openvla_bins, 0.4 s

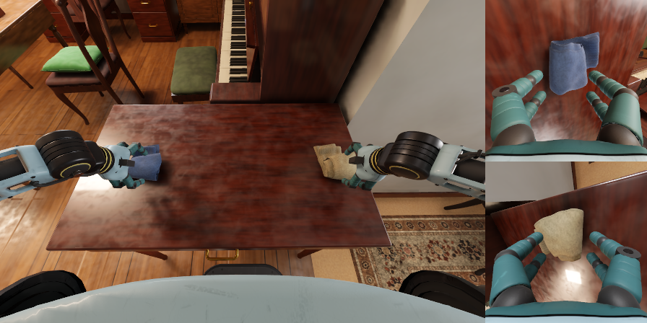R 317 17 575, 8 12 99, -16 98 -11, 66, tips 19 -41 131, 19 42 131, -19 42 131, -19 -41 131. L -306 15 576, 3 12 99, 5 -99 12, 66, tips 19 40 131, 19 -41 131, -19 -41 131, -19 41 131. Base. Head 0 58. Camera 705, 0 -53 -85

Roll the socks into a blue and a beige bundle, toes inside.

127 141 154 127 121 116 118 128 132 128 128 124 128 128 124 128 128 132 128 127 141 154 128 128 128 116 128 124 128 128 132 128 128 132 128 128 124 128 128 128 128 128 128
